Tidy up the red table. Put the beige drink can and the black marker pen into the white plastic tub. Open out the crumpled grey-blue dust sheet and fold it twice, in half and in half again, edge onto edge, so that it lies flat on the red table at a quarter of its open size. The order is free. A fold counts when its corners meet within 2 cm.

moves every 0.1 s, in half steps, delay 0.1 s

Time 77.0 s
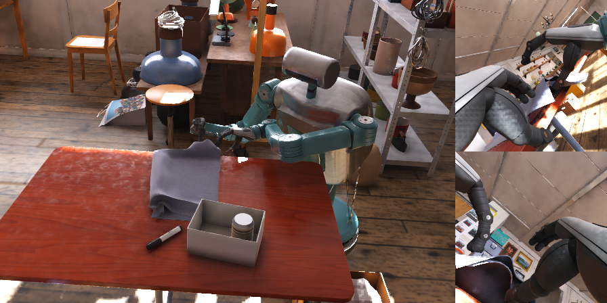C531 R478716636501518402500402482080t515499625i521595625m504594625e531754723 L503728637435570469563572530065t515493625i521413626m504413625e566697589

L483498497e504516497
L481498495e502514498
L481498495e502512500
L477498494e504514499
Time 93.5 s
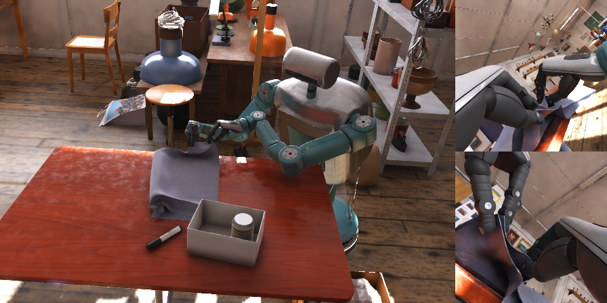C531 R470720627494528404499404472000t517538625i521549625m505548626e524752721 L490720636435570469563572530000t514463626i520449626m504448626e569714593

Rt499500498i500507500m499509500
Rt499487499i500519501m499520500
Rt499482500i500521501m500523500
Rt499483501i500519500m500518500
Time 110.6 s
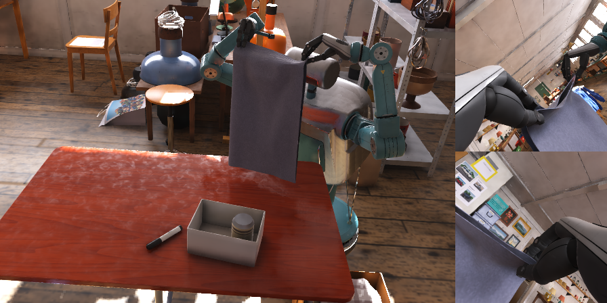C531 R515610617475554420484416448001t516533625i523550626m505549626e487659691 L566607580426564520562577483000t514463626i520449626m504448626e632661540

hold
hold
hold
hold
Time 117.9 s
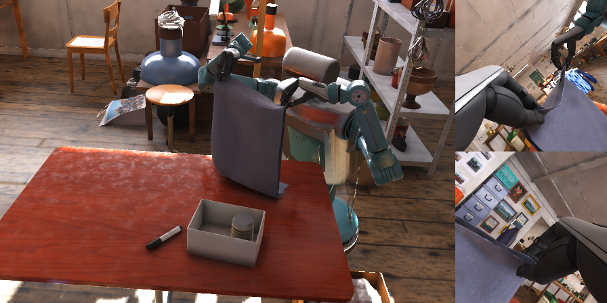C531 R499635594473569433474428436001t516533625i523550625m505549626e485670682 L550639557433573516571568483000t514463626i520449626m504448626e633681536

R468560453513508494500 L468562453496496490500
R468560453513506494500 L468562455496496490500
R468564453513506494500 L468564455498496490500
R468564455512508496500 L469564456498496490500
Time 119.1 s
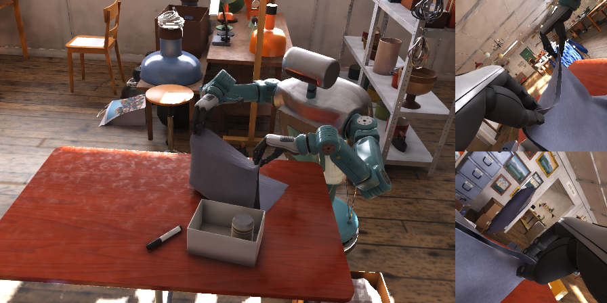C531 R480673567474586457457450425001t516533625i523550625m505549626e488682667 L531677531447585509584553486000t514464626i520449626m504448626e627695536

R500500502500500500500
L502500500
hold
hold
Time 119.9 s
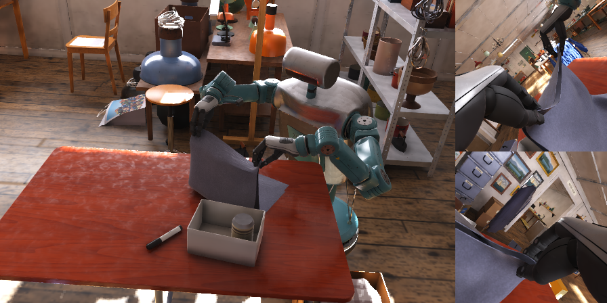C531 R480673567474587457456450425001t516533625i523550625m505549626e488683667 L531677531448585508584553487000t514464626i520449626m504448626e627696536

hold
hold
hold
hold
R508482515496498501500e494490513 L510480515500502502500
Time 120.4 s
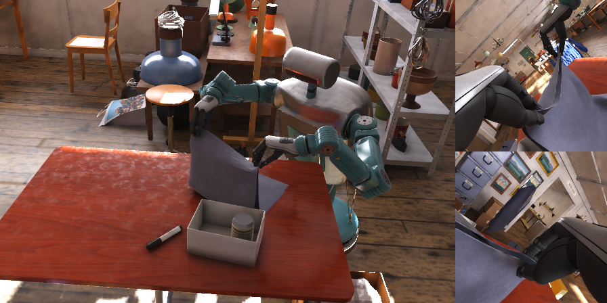C531 R480673567474587457456450425001t516533625i523550625m505549626e488682667 L531677531448585508584553487000t514464626i520449626m504448626e627696536

R519460531494496503500 L521460529501502506500
R530440550491492506500 L534440545501502508500e526480496
R538428557489490506500 L541430554502504510500
R541424562489490506500 L544422560502506510500
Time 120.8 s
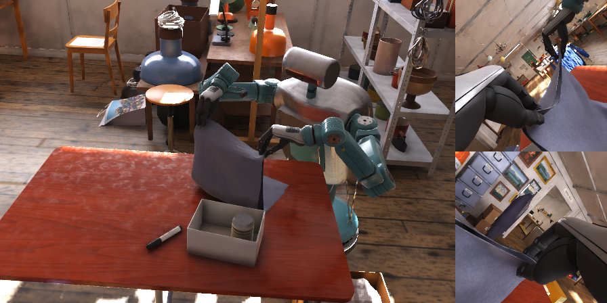C531 R485664574474583451461445426001t516533625i523550625m505549626e487680671 L536668538444583510581556486000t514464626i520449626m504448626e630693536

R541422564487490506500 L546422559502506512500
R541422564487490506500 L546422559502504512500
R541422564488490504500 L544422560502504510500
R541422564488490504500e497466533 L545422562504506510500
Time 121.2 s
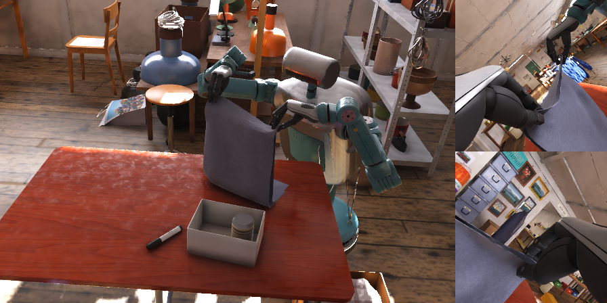C531 R494647587474577442469436430001t516533625i523550625m505549626e485675678 L545651550438577513576563484000t514464626i520449626m504448626e634688535

R543426564488488504500e499466533 L545424562504506510500
R543428566488488504500 L546426561501506508500
R545428568488486504500 L547428565501506508500
R543430568488486504500 L547430565501506506500
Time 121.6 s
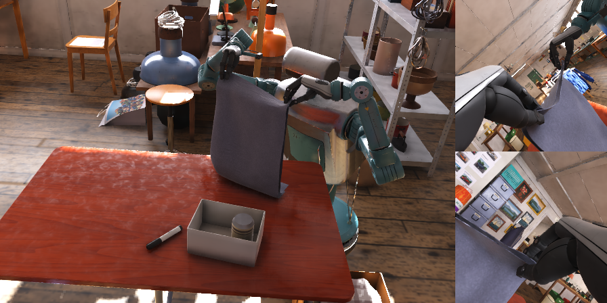C531 R503631601477571433477429433001t516533625i523550626m505549626e485668684 L555635564434573516571568482000t514463626i520449626m504448626e634680536

R545432568490488504500 L547432565503506506500
R546440570492488501500 L547440567503508506500e504452510
R546450570492488501500 L547450567501508504500
R543462568494488501500 L547462565501506504500
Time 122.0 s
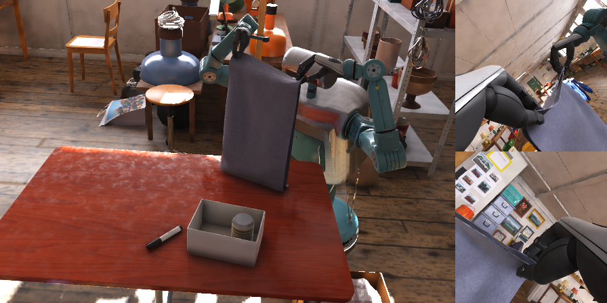C531 R513617615482565426484424437001t516533625i523550626m505549626e486662689 L565621578432570521567571479000t514463626i520449626m504448626e634670537

R545472568496488501500 L547472567501504504500
R545478568496490501500 L547478565500506502500
R541484562496492501500 L542484560
R524498537500494500500 L524498537
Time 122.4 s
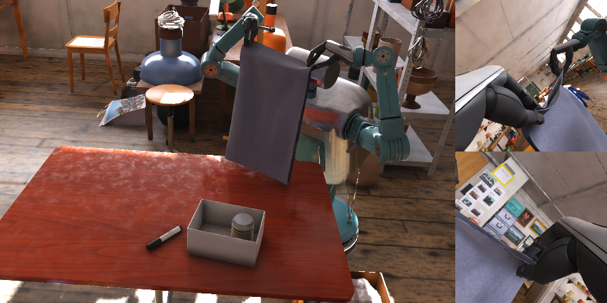C531 R523611629487562423490422439001t516533625i524550626m505549626e487657694 L575615592431569523565572477000t514463626i520449626m504448626e635663539

R507512507502498500500 L505512507
R486526478504504499500 L486526478502500498500
R473532460504506499500 L474532462499498496500
R468534453506508499500e491522493 L468534453
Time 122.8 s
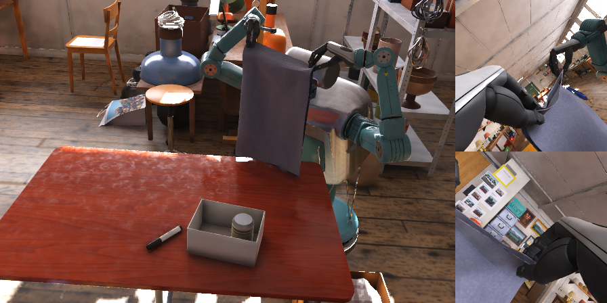C531 R523615629487563424489423438001t516533625i523550626m505549626e487658696 L575619592432569524566572477000t514463626i520449626m504448626e636663539

R466532451506508499500e491518493 L465534449499498496500
R465528449504508499500 L465530449499496496500
R465526449504508499500 L463524449497496496500
R465524447506510499500 L463522449497496496500
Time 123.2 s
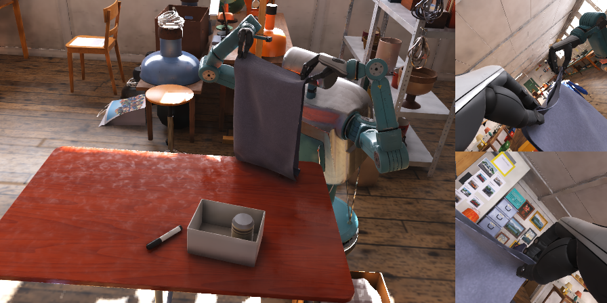C531 R516621619483566427485425436001t516533625i523550626m505549626e485662694 L568625582433571522568570478000t514463626i520449626m504448626e636671537

R465520447506510499500 L463520447499496496500
R465518447504510499500 L463520447499494496500
R463518447504508499500 L463518449
R466516453504508499500 L468516455497496496500
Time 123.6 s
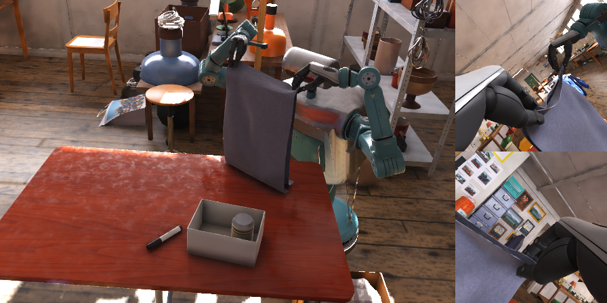C531 R508626608479569431480428434001t516533625i523550626m505549626e485664689 L560630571435573519570568480000t514463626i520449626m504448626e634675536

R474514462504508499500 L473514460
R486506478 L484508478500498498500e502502500
hold
L502498500
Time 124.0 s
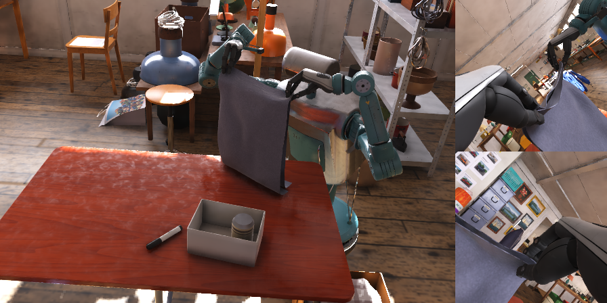C531 R503628601476571434477430433001t516533625i523550626m505549626e486665684 L555632564436575518572567480000t514463626i520449626m504448626e632677536

R500500502
hold
hold
hold
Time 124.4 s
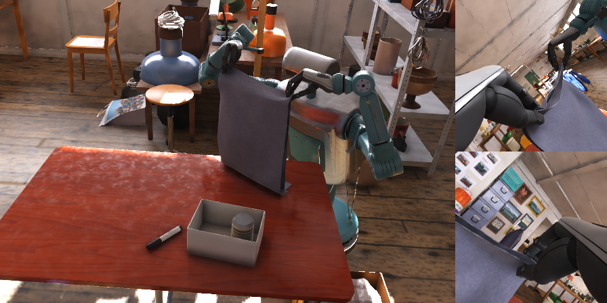C531 R503628601476571434477429433001t516533625i523550626m505549626e485665684 L555632564436574518572567480000t514463626i520449626m504448626e633676536

hold
hold
hold
hold
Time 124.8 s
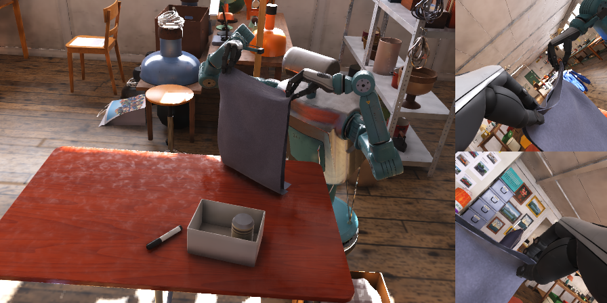C531 R503628601476571434477429433001t516533625i523550626m505549626e485665684 L555632564436574518572567480000t514463626i520449626m504448626e633676536

hold
hold
hold
hold
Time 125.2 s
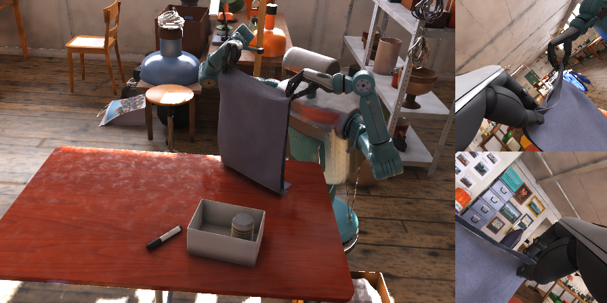C531 R503628601476571434477429433001t516533625i523550626m505549626e485665684 L555632564436574518572567480000t514464626i520449626m504448626e633676536

hold
hold
hold
R497498496500504500500 L489498484500502500500
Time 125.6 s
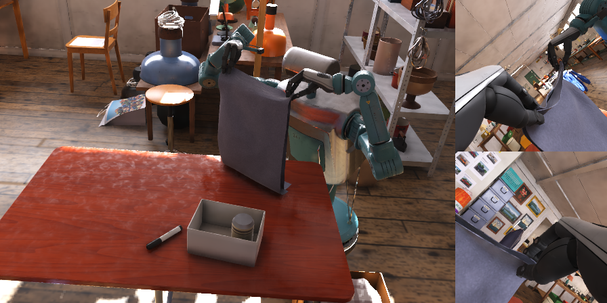C531 R503628601476571434477429433001t516533625i523550626m505549626e485665684 L555632564436574518572567480000t514463626i520449626m504448626e633676536

R496498490500508498500 L478498467500504498500
R496498487502510498500 L471500458500506498500
R498498486502510500500 L471498456498506498500
R498498488502510500500 L473498460498506498500
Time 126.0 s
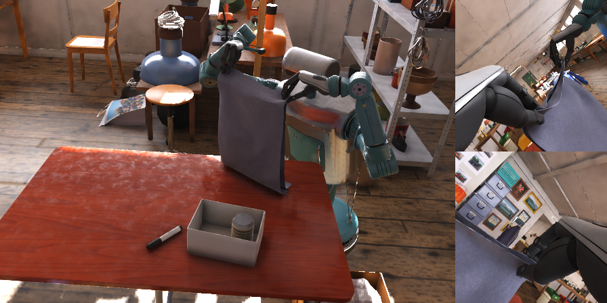C531 R503628599473572435472430434001t516533625i523550626m505549626e486664683 L550632558437575520572566478000t514464626i520449626m504448626e629676537

R496498490502508500500 L476498465500506498500
L487498480
L495500493
hold
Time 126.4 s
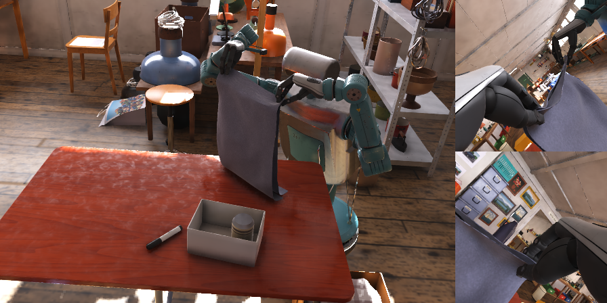C531 R502628597471572437469431435001t516533625i523550626m505549626e488662680 L546632552439576522571565475000t514464626i520449626m504448626e624674538

R500500500
hold
hold
hold
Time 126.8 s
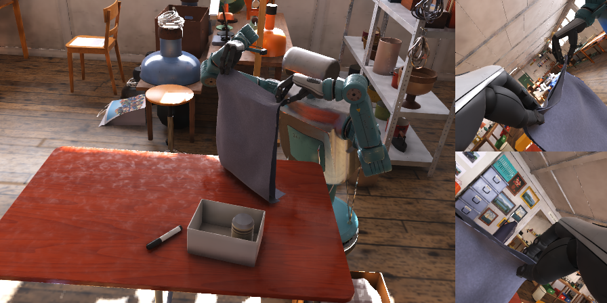C531 R502628597471572437469431435001t516533625i523550626m505549626e488662680 L546632552438576522572565475000t514464626i520449626m504448626e624675538

hold
hold
hold
hold
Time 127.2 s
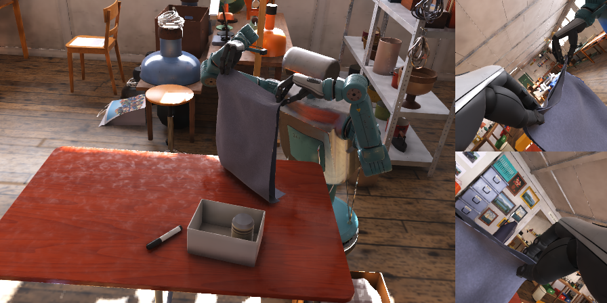C531 R502628597471572437469431435001t516533625i523550626m505549626e488662680 L546632552438576522572565475000t514464626i520449626m504448626e624675538

hold
hold
hold
R503478508496498501500 L510478511501500504500
R508456515494494503500 L522454523501498508500
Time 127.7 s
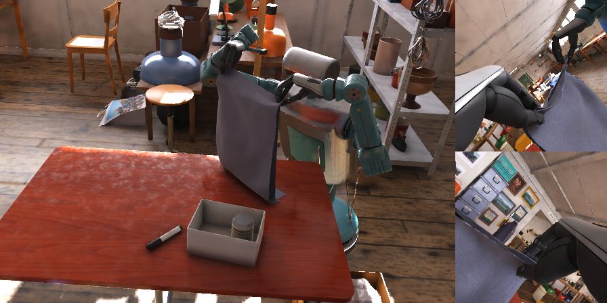C531 R502628597471572437469431435001t516533625i523550626m505549626e488662680 L546632552438576522572565475000t514464626i520449626m504448626e624675538

R516438524492488503500 L532438537502498510500
R521434531492486503500 L540436546504498510500
R530446546492486503500 L548446561503500508500
R543462562492484503500e501482530 L557462574501502506500
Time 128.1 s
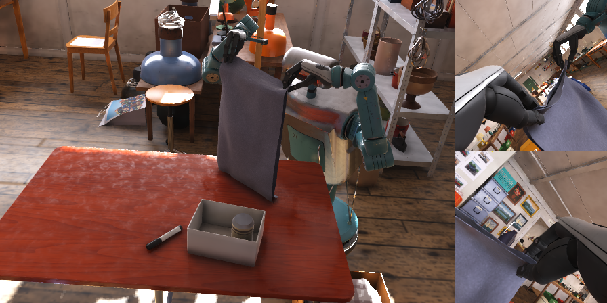C531 R505616601474569432475427436001t516533625i523550626m505549626e489658681 L552620559434571522568570477000t514464626i520449626m504448626e625669538

R550478573492484503500 L562478583501504504500e530488499
R553488576494484501500 L565488587501504504500e536488500
R555494576496484501500 L567492586502504502500
R558492580496484501500 L569490590500504502500
